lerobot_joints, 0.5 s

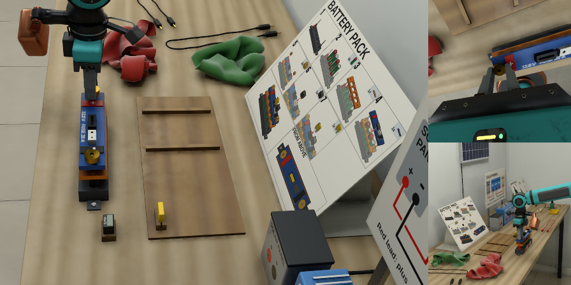R joints -12 -5 109 0 77 -167, 586 109 108, 0 0 -100, -3 -100 0, 24. Camera 648 -741 719, 17 74 -65, 99 -13 11
{"j1.pos": -11.6, "j2.pos": -5.1, "j3.pos": 108.6, "j4.pos": 0.2, "j5.pos": 76.7, "j6.pos": -166.6, "grip.pos": 22}

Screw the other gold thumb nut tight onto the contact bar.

{"j1.pos": -11.7, "j2.pos": -5.0, "j3.pos": 108.9, "j4.pos": 0.3, "j5.pos": 76.1, "j6.pos": -101.7, "grip.pos": 0}
